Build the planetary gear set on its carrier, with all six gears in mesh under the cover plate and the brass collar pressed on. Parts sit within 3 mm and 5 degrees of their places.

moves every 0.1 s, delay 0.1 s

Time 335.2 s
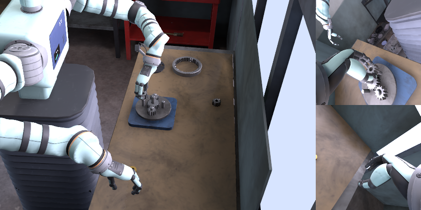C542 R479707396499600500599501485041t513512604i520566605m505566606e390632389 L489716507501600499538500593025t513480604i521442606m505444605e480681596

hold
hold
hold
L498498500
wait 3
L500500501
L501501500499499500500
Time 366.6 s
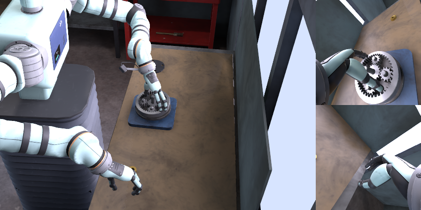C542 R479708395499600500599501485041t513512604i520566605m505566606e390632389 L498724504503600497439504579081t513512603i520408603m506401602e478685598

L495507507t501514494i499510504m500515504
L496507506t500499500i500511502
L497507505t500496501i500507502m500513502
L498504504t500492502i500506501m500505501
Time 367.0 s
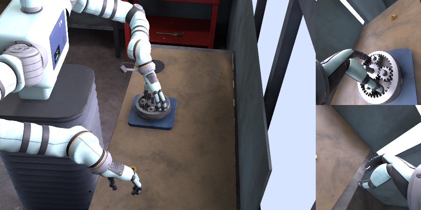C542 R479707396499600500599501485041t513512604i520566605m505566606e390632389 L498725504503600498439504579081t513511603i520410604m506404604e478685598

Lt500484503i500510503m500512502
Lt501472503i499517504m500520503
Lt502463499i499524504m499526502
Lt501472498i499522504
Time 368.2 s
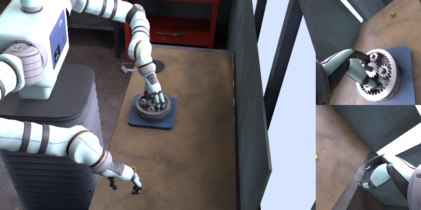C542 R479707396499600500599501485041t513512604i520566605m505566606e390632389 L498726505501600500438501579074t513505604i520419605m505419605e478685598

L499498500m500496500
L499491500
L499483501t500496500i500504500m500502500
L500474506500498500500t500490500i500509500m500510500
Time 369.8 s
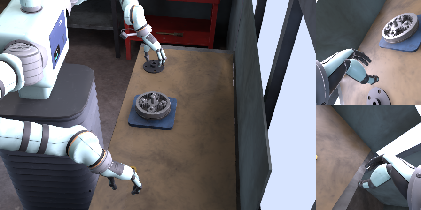C542 R479707396499600500599501485041t513512604i520566605m505566606e390632389 L498716560501600500412501548044t513489604i520432605m505433605e451667642

L499516548501490500500
L499516538501492500500
L499516527500494500500
L499513517500496500500
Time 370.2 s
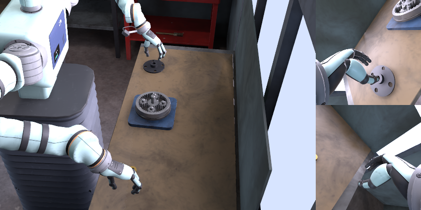C542 R479707396499600500599501485041t513512604i520566605m505566606e390632389 L498723577501600500407501537044t513489604i520432605m505433605e439663649

L499509509
L499505504
L499502501
hold
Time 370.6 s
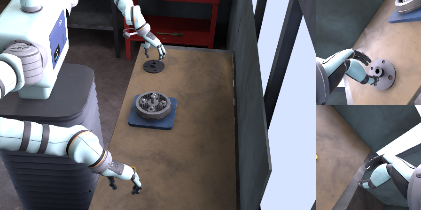C542 R479707396499600500599501485041t513512604i520566605m505566606e390632389 L498727580501600500406501535044t513489604i520432605m505433605e438663649

L499499501
hold
hold
L499499500
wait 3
L499506499
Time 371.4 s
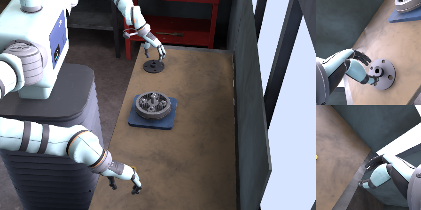C542 R479707396499600500599501485041t513512604i520566605m505566606e390632389 L498727580501600500406501535044t513489604i520432605m505433605e438664649

L499513498
L499514499
L499511500
L499508501
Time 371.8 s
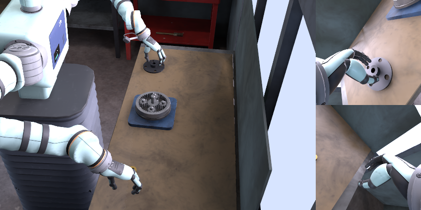C542 R479707396499600500599501485041t513512604i520566605m505566606e390632389 L498733579501600500406501535044t513489604i520432605m505433605e438668648

L499504501
hold
L500499500
Lt500497500i500503500m500503500
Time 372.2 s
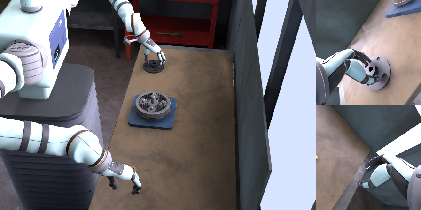C542 R479707396499600500599501485041t513512604i520566605m505566606e390632389 L498734579501600500406501535044t513489604i520432605m505433605e438669648

Lt500495500i500505500m500505500
Lt500495500i500505500
Lt500495500i500505500m500505500
Lt500496500i500505500m500505500
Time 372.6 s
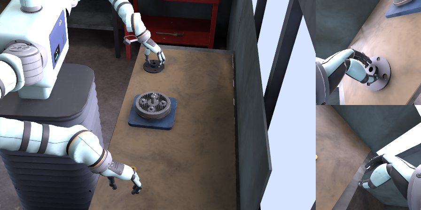C542 R479707396499600500599501485041t513512604i520566605m505566606e390632389 L498734579501600500406501535034t513484604i520438605m505438605e438669648

Lt500496500i500505500m500505500
Lt500501500i500505500m500505500
Li500505500m500502500
Lt500496499i500501499
Lt501486498i499503499m500504499
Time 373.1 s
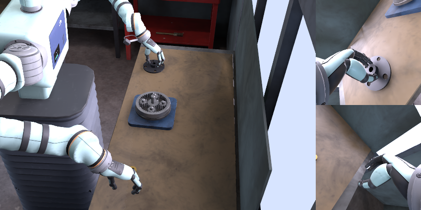C542 R479707396499600500599501485041t513512604i520566605m505566606e390632389 L498734579501600500406501535029t513484605i520443605m505442605e438669648

L498499501t501479495i499507498m500508497
Lt502478494i499509498m499509496
Li499511497m499511496
hold
hold
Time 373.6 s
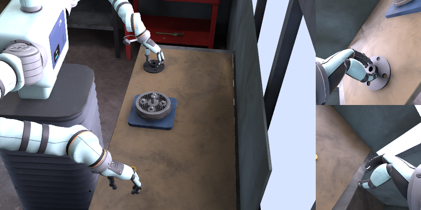C542 R479707396499600500599501485041t513512604i520566605m505566606e390632389 L498734579501600500406501535025t513480604i520443605m505443605e438669648

L500491498
L500483493500501500500
L499477482500503500500
L497472470500504500500
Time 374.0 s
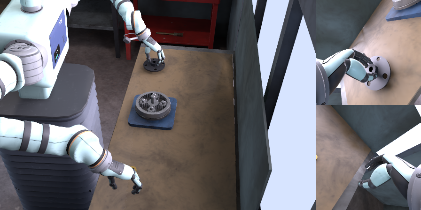C542 R479707396499600500599501485041t513512604i520566605m505566606e390632389 L498729575501600500407501537025t513480604i520443605m505443605e440668647

L498472461500505500500
L499475455500506500500
L498477452500506500500
L498479450500506500500
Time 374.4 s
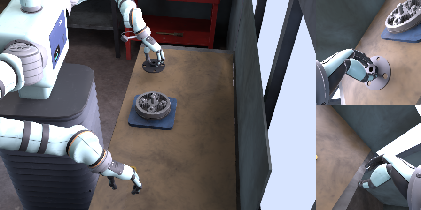C542 R479707396499600500599501485041t513512604i520566605m505566606e390632389 L498718556501600501411501545025t513480604i520443605m505443605e454672638

L500481449499506500500
L501482448499506500500
L500483447500506499500
L498485447500506499500
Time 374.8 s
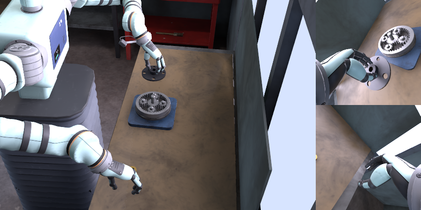C542 R479707396499600500599501485041t513512604i520566605m505566606e390632389 L498712533501600501415501553025t513480604i520443605m505443605e471675620

L497487447499506500500
L497489449499505500500
L498494458499504500500
L499498468499504499500
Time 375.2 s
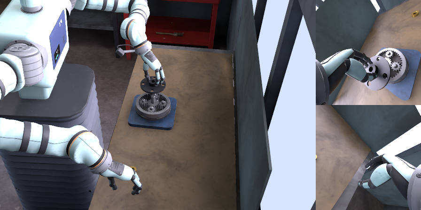C542 R479708395499600500599501485041t513512604i520566605m505566606e390632389 L497708511501600501419500559025t513480604i520443605m505443605e481675599

L500501481t500480494
L500503491499501500500
L499503497
L499501500
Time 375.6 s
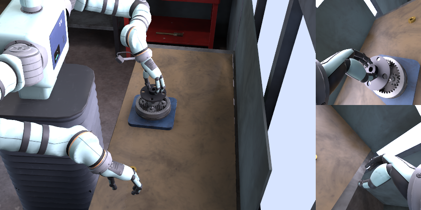C542 R479707396499600500599501485041t513512604i520566605m505566606e390632389 L498710504501600501421501561025t513480604i520443605m505443605e482676593

L499499502
hold
L499498501
L499498501
hold
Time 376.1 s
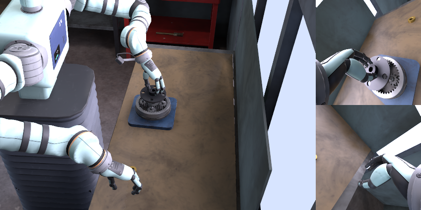C542 R479707396499600500599501485041t513512604i520566605m505566606e390632389 L498711504501600500421501561025t512480604i520443605m505443605e482677593

hold
L499499501
L498501501500499500500
L498501502
L499501502
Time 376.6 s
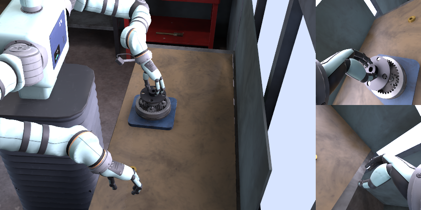C542 R479707396499600500599501485041t513512604i520566605m505566606e390632389 L497712504501600500420501561025t512480604i520443605m505443605e482678593

L499502501
L499502501
L499502501
L499502501
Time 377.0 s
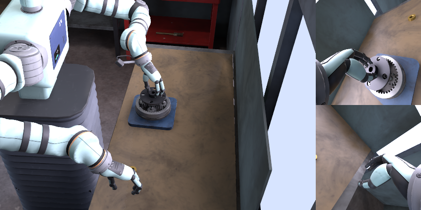C542 R479707396499600500599501485041t513512604i520566605m505566606e390632389 L498714505501600500420501560025t512480604i520443605m505443605e481679594

hold
L498499502
hold
hold
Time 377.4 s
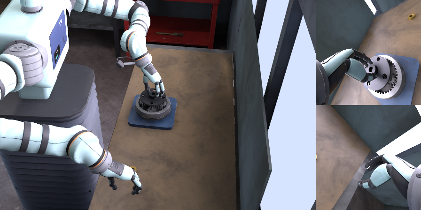C542 R479707396499600500599501485041t513512604i520566605m505566606e390632389 L497715505501600500420501560025t512480604i520443605m505443605e481680594

hold
L499500501
L500503501
L499504501
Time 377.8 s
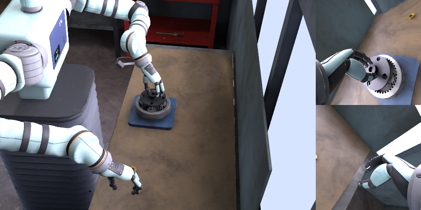C542 R479707396499600500599501485041t513512604i520566605m505566606e390632389 L497716505501600500420501560025t512480604i520443605m505443605e481680594

L499504501
L499503501
L499503501
L499503502
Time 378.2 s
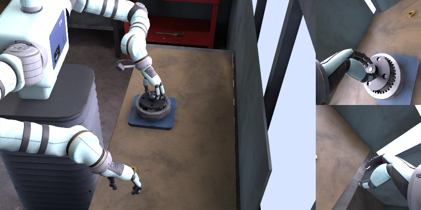C542 R479707396499600500599501485041t513512604i520566605m505566606e390632389 L498718505501600500420501560025t512480604i520443605m505443605e480682594

L499503502
L499502502
L499502502t501485496i498508498m500509497
Lt500495499i499503499m500503499
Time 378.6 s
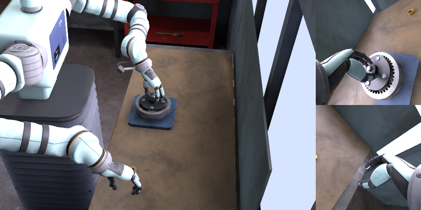C542 R479707396499600500599501485041t513512604i520566605m505566606e390632389 L497721505501600500420501560025t513480604i520443605m505443605e480683594

Lt500503500i500498500m500498500
Lt500503500i501497500m500497500
Lt500504500i500497500m500496500
Lt500504500i500497500m500496500
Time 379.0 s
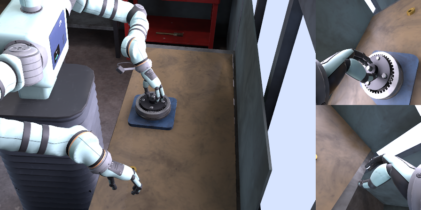C542 R479707396499600500599501485041t513512604i520566605m505566606e390632389 L498721505501600500420501560028t513482604i521441605m505441605e480683594

Lt500505500i500495500m500495500
hold
hold
Lm501499500
hold
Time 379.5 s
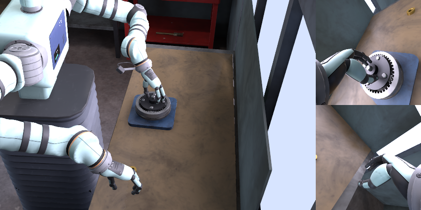C542 R479707396499600500599501485041t513512604i520566605m505566606e390632389 L498721505501600500420501560038t512486604i520436605m506436605e480683594

Li499499500
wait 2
R499491503500499500500 L499491501t500499500
R499486507500498500500 L499482501
R500490518500497500500 L498473502
R500498531500495500500 L498467505
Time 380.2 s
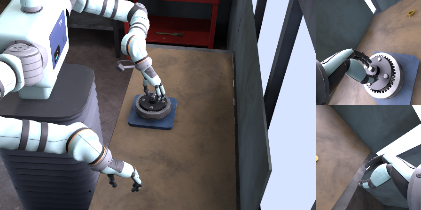C542 R479704398499600500599501487041t513512604i520566605m505566606e389632390 L497716505501600500420501560038t513486604i520435605m506435605e481679594

R500506538500494500500 L500466518
R501514541500493500500 L501468531
R501519542500493500500 L502473540
R501522541500493500500 L502477545
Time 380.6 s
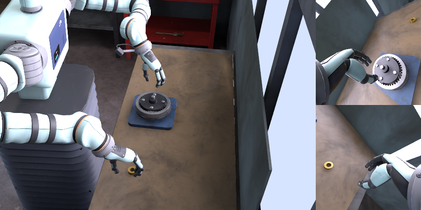C542 R480709414499600500600501497041t513512604i520566605m505566606e398632388 L498702514502600500420501560038t513486604i520435605m506435605e481670605

R501526538501492499500 L502480547
R500528534501492499500 L502481547
R500525526500494500500e539505502 L501483546e474488540
R500520519500496500500 L500485547e470489539
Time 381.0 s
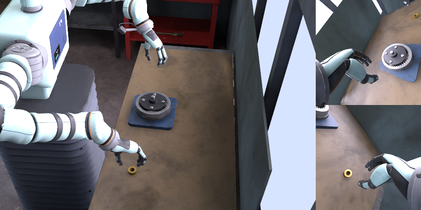C542 R481721430499600500600501508041t513512604i520566605m505566606e416634388 L499694534502600500420501560038t513486604i520435605m506435605e471663624

R500514512500497500500 L500487547e467487538
R499510506 L500489548e464487535
R499505502 L501492549
R499502500 L502495548
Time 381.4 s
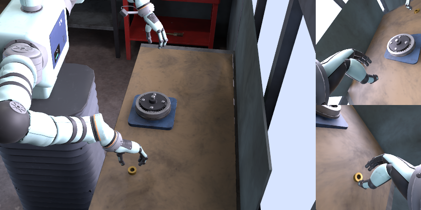C542 R482728434499600500599501512041t513512604i520566605m505566606e422636388 L500689555501600500420501561038t513486604i520435605m506435605e455657640

L502498541
L502502531
R500499500 L501506519
L500508509
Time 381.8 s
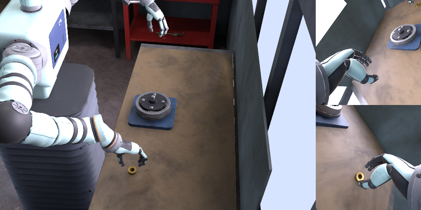C542 R481728434499600500599501512041t513512604i520566605m505566606e422636388 L501689571501600500420501561038t513486604i520435605m506435605e443653647

L499505503
hold
hold
hold
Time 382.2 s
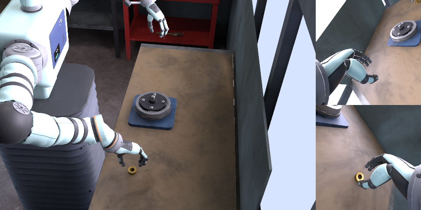C542 R482728434499600500599501512041t513512604i520566605m505566606e422636388 L501691573501600500420501560038t513486604i520435605m506435605e442653648

hold
R499499500
R498499499
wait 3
R500507499
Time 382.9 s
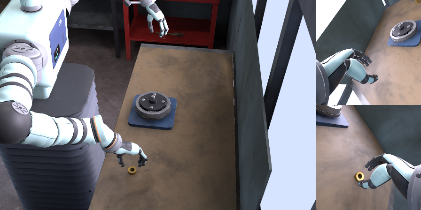C542 R481728434499600500599501512041t513512604i520566605m505566606e422636388 L501691573501600500420501560038t513486604i520435605m506435605e442653648

R501515499
R501514499
R500510500
R499506500
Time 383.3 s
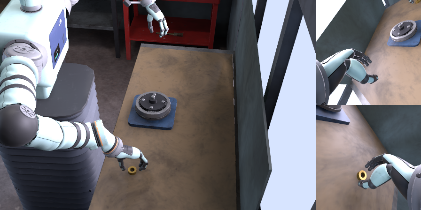C542 R482734433499600500599501512041t513512604i520566605m505566606e426640389 L501691573501600500420501560038t513486604i520435605m506435605e442653648

R498504500
hold
hold
hold
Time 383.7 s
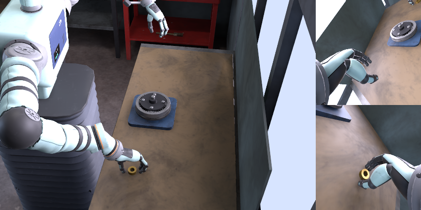C542 R482736433499600500599501512041t513512604i520566605m505566606e427640389 L501691573501600500420501560038t513486604i520435605m506435605e442653648

Rt500506500i500495500m500494500
hold
Ri500495500m500494500
Rt500504500i500495500m500494500
Rt500504500i500495500m500494500
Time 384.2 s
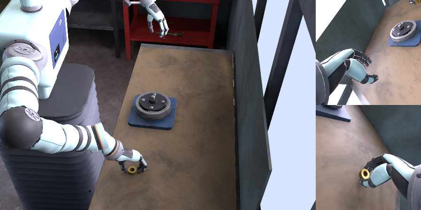C542 R482736433499600500599501512029t513518605i520560605m505559606e427640389 L501691573501600500420501560038t513486604i520435605m506435605e442653648

Rt500504500i500495500m500494500
Rt500504500i500495500m500497500
Rt500501500i500499500
Rt501510498i499496499m500495498
Rt501519494i498492497m500491496
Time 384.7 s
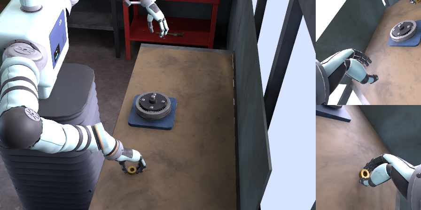C542 R482736433499600500599501512024t513520605i521557606m505555606e427640389 L501691573501600500420501560038t513486604i520435605m506435605e442653648

Rt502525491i498488496m499488494
hold
Rt502524492i498487496m499487495
hold
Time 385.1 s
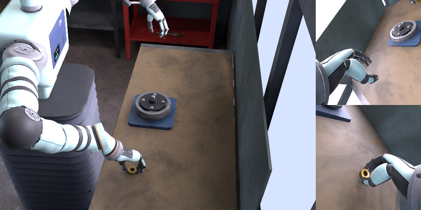C542 R482736433499600500599501512020t513522604i520556605m505554605e427640389 L501691573501600500420501560038t513486604i520435605m506435605e442653648

hold
hold
R500491502
R501483506
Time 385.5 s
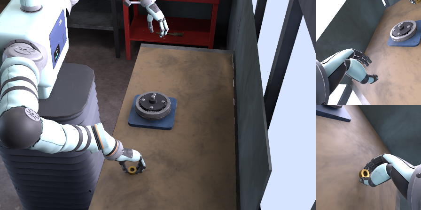C542 R482736433499600500599501512020t513522604i520556605m504554605e426640389 L501691573501600500420501560038t513486604i520435605m506435605e442653648

R502478516
R504476527e514491506
R507475537e525492510
R509475544e534494515
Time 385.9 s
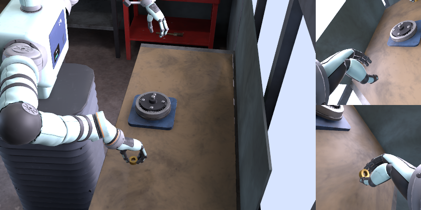C542 R484726442499600500599501512020t513522604i520556605m504554605e431636391 L501691572501600500420501560038t513486604i520435605m506435605e442653648

R510477548e541494520
R510479549e545493527
R510482549e545493530
R510483548e543493537
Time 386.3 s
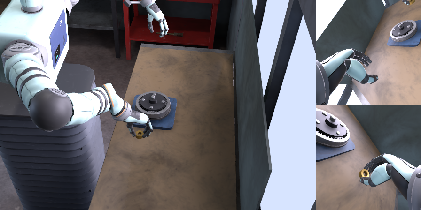C542 R489717463499600500599501512020t513522604i520556605m504554605e450633402 L501691573501600500420501560038t513486604i520435605m506435605e442653648

R511483548e540490541
R511486549e536492543
R510487550e532492546
R508491550t501524491e528494547
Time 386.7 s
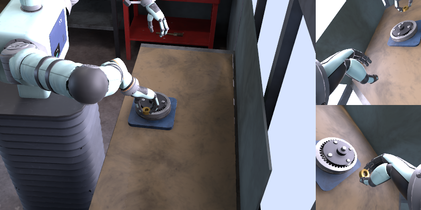C542 R494711485499600499599501511020t513522604i520556605m504553605e467629421 L501691573501600500420501560038t513486604i520435605m506435605e442654648

R507494543
R505499532
R503503519
R501506510
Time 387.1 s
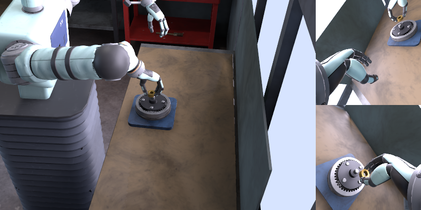C542 R497710502499600499599501511020t512522604i520556605m504554605e474629436 L501691573501600500420501560038t513486604i520435605m506435605e442653648

R500505503
R500502500
R499500499
hold
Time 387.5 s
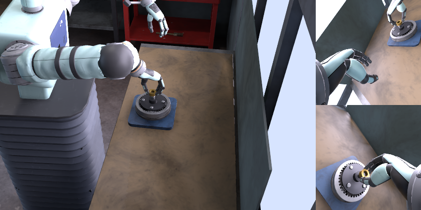C542 R498713504499600500599501512020t512522604i520556605m504554605e475631438 L501691573501600500420501560038t513486604i520435605m506435605e442654648

R498499499
hold
R499499499
hold
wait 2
